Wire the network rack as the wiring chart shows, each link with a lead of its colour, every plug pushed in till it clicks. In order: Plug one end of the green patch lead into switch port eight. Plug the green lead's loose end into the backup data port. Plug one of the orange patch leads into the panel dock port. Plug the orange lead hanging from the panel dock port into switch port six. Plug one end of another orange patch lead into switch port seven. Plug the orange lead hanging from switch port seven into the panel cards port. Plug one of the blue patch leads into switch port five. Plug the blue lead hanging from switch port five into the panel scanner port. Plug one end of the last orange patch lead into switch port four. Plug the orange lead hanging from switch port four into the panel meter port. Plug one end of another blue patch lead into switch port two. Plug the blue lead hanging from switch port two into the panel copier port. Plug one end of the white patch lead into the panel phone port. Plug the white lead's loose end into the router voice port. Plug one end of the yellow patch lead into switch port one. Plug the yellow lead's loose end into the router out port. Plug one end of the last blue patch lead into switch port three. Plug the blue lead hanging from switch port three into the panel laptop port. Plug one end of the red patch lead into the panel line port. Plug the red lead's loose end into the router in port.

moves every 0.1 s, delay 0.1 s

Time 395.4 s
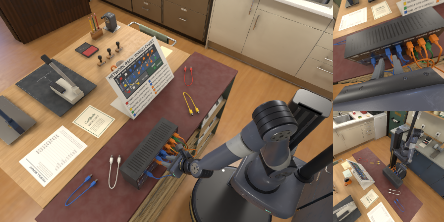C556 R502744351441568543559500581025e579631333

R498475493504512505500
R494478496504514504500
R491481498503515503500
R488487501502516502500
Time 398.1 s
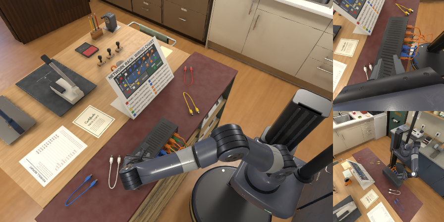C556 R479728352508573567599499488030e550651326

R501499501
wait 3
B504498500
B514491500
B527482500
B535477500
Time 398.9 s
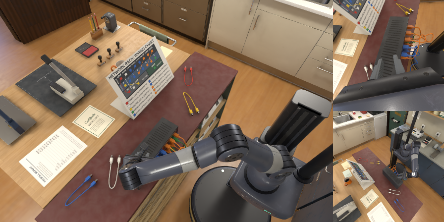C556 R477727351508573567599500488030e548651325

B535477500
B526482499
R503498501 B513491499
hold
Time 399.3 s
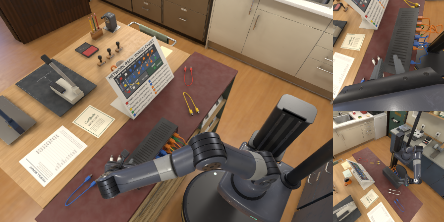C556 R460728344509573568599499488030e532651319

hold
hold
hold
hold
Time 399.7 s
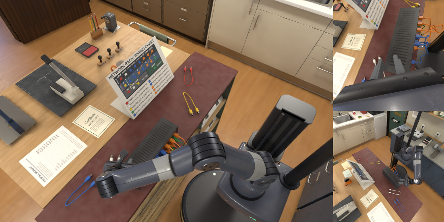C556 R461728345508573567599499488030e532651319

hold
R498501503
R493502505500500501500
R485506509500501502500
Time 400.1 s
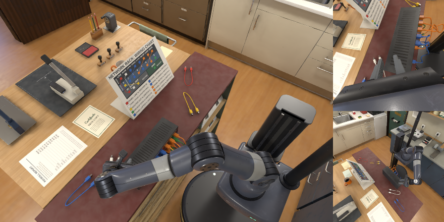C556 R459728345508573567599500488030e531652319

R478509513500501502500
R473512517499501503500
R470512519499501504500
R469512519500501505500
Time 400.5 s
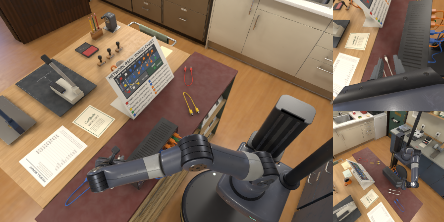C556 R449733351507574567599503486030e525658322

R470512518500500504503
R475516517500500503500
R480522517500500502496
R486528515501499500500
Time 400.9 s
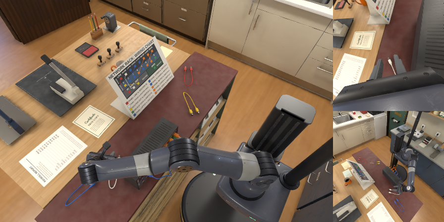C556 R437739359504575566599508485033e517671325

R491532512501499498500
R495534510501499497500
R497534510500499497500
R498531508500499497500
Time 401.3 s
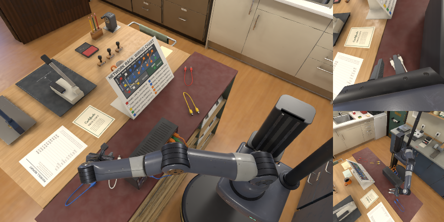C556 R433754364506574567599504486029e511683327

R500528506500499498500
R501521504501499499500
R502515503501499499500
R501510501500500499500
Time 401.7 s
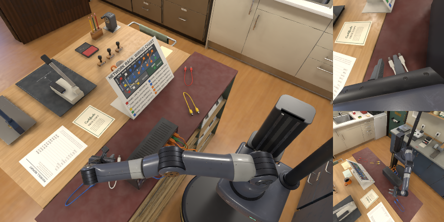C556 R432765366508573568599501488029e508693329

R501505500
R501502500
hold
hold
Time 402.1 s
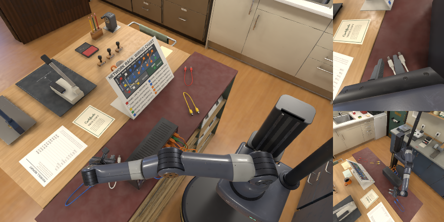C556 R432767367508573568599500487029e507695329

hold
R501500500
R501502499
R501504499
R501505499
R501505500
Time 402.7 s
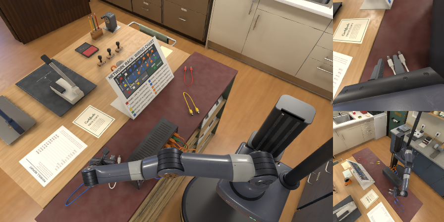C556 R432769366508573568599500487029e507696329

R501505500
R501504499
R501504499
R501504499
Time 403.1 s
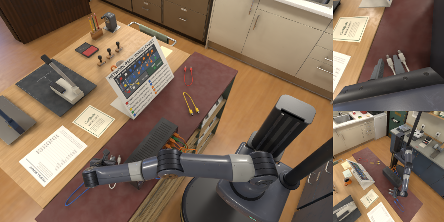C556 R432771366508573568599500487029e507698329

R501504500
R501504500
R501504500
R501504500
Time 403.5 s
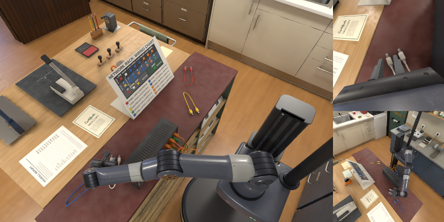C556 R432773366508573568599500487029e506700329

R501505500
R501505500
R501505500
R501503500
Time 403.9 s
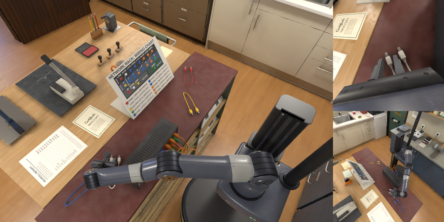C556 R432776366508573568599500487029e506701329

R501502500
hold
hold
hold
R501499500500500500471
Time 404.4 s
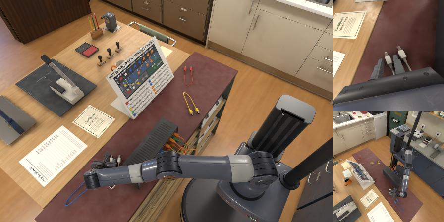C556 R432777366508573568599500487029e506703329

hold
hold
hold
hold
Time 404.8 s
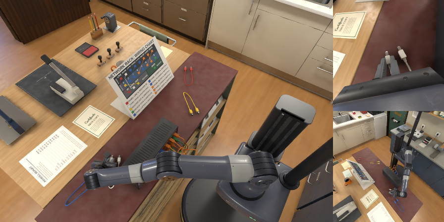C556 R432777366508573568599500487013e506703329

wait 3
R501497500
R501495500
R501490500
R501486501
R500482500
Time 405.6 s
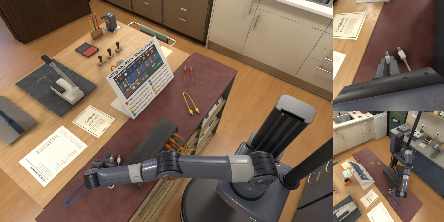C556 R432775366508573568599500487013e506701329

R500480499
R500476499
R501472500
R501468499501499500500
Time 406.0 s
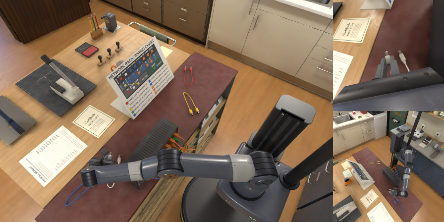C556 R432767366508573568599500487013e507696328

R500464498501498500500
R501463496501497500500
R502462496502497501500
R503462496502497501500
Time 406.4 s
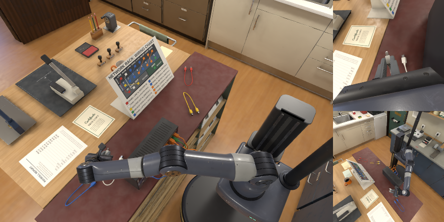C556 R431752365506572569600500490013e509687328

R504462497502497501500
R503463498501498501500
R502463498501498501500
R503463498502498501500
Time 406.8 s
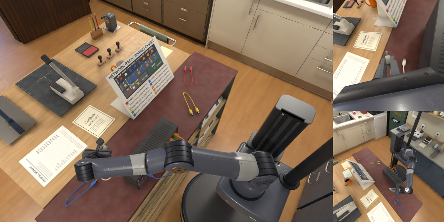C556 R432736364502571571600502495013e514676327

R506462497502498502500
R508461497502498502500
R508463497502497502500
R507463497
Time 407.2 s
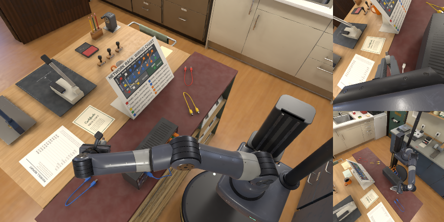C556 R434720362498569573600505498013e519667326

R507461498501498502500
R507460498502498503500
R507461498502498503500
R506462498502498502500
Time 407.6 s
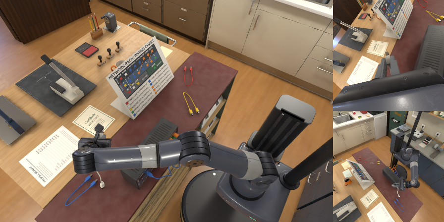C556 R437704361494567574600508502013e525659325

R507464497502498502500
R510464495502498502500
R514464494501497502500
R517468491501497502500
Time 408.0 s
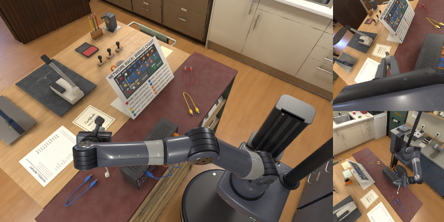C556 R439688360489565575599511505013e530652324

R518471488502497501500
R517471487502496500500
R516470488501496500500
R517470488501496501500
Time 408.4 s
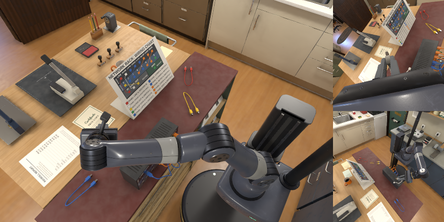C556 R446675355484563576599512511013e539644323

R519471487502495500500
R522475486502495499500
R525479484502495498500
R526485482503494496500
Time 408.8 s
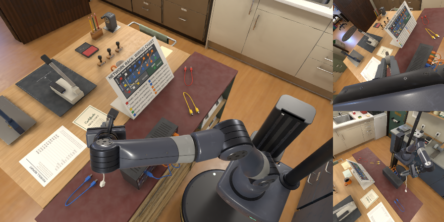C556 R454663349478561576598512518013e549637322

R526490481503493494500
R526495479503493493500
R527498478504492493500
R528499477504492494500
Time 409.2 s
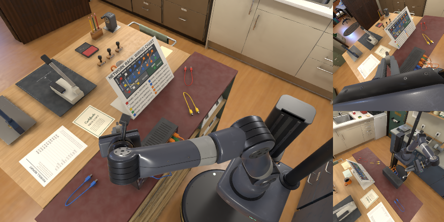C556 R465658341475559577596503529013e560631320

R528499479503492494500
R517499487502495496500
R506500496
hold
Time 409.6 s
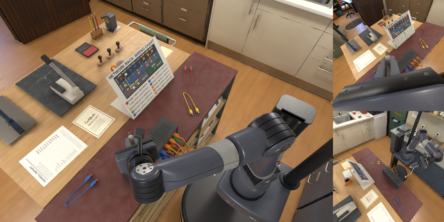C556 R476658333471557577592494539013e570628320

hold
hold
hold
R512500491502496497500
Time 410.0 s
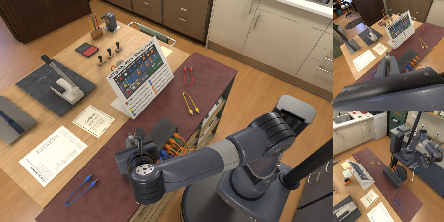C556 R476658332471557577592494539013e570628320

R524502481504492494500
R528507479505491492500
R523515484506492491500
R516522489507493489500
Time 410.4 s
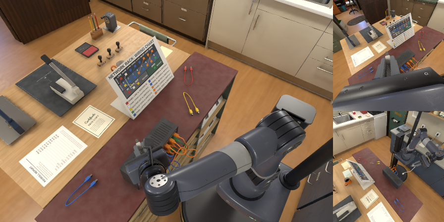C556 R483660326468555577587485547013e577626321

R512527491508494488500
R509531493509496487500
R507534495510497487500
R506535496510497486500
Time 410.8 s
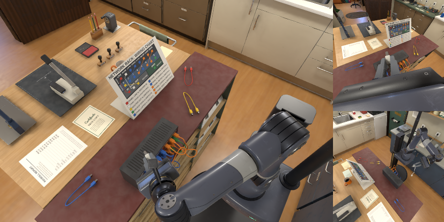C556 R489671322470551581579465551013e577626319

R506533495510497486500
R506531496510497487500
R506531497509497487500
R506531497509497487500
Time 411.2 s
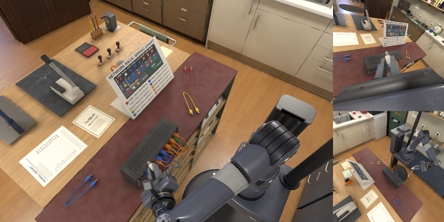C556 R492685320476543587567442547013e570629313

R504531497510497487500
R503532498510497487500
R503534499510498488500
R504533500509498488500
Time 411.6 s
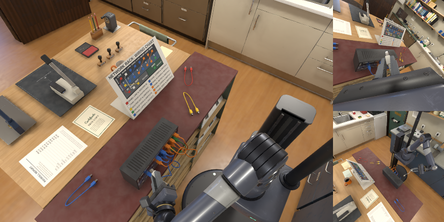C556 R493699319480534592552424540013e563633307

R504532501510498487500
R504532502510499487500
R502533502510499488500
R500534504509499488500
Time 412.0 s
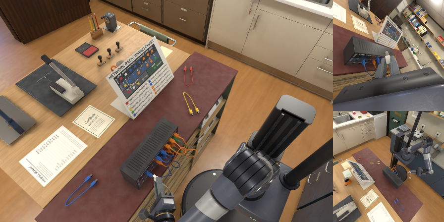C556 R495714319483523596535411528013e553641299

R499533506509500488500
R499534507509500488500
R499533506509500488500
R500533506508500489500
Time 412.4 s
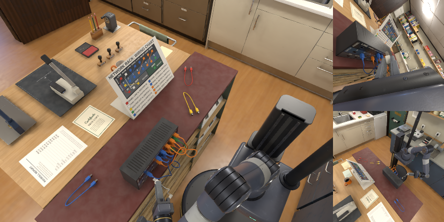C556 R495729321485512598518403514013e542653292

R500532507507500491500
R500528508505499493500
R499523510504500494500
R498516512502500496500
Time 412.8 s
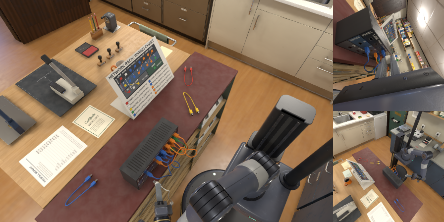C556 R494743323486503599504400503013e533665287

R497512515501500498500
R497508516
R496506516
R496506515
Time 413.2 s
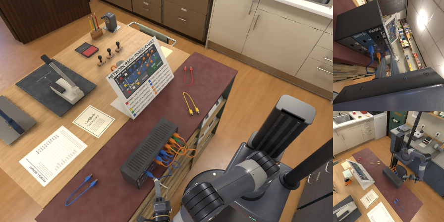C556 R493748329487501599500400501013e529670289

R496505515
R495503513
R495502511
R495502508
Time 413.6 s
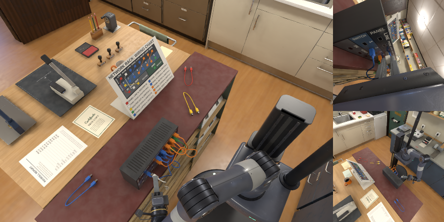C556 R491751335487501599500400501013e526672292

R495502506
R497501504
R499500502
hold
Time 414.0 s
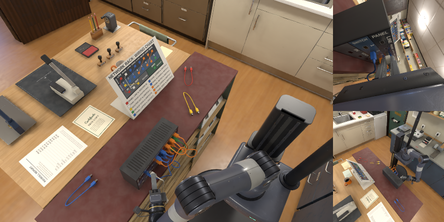C556 R488752338487501599500400501013e524673294

hold
hold
hold
hold
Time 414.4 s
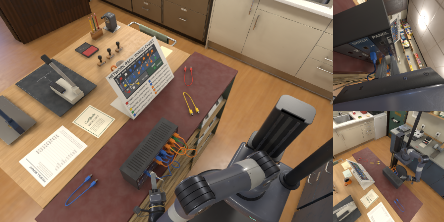C556 R488752338486501599500400501013e524673294

hold
hold
hold
hold
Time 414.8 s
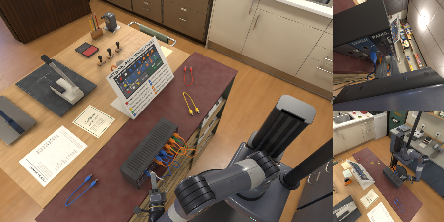C556 R488752338486501599500400501013e524673294

hold
hold
hold
hold
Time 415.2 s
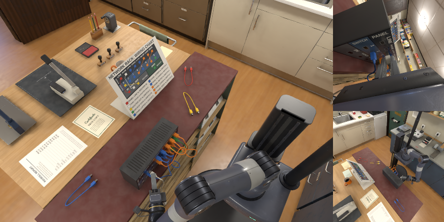C556 R488752338486501599500400501013e524673294

hold
hold
hold
hold
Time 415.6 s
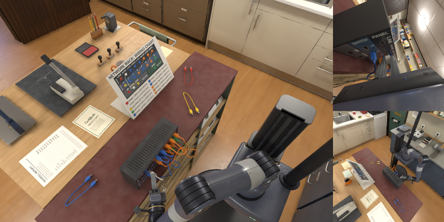C556 R488752338486501599500400501013e524673294

hold
hold
hold
hold
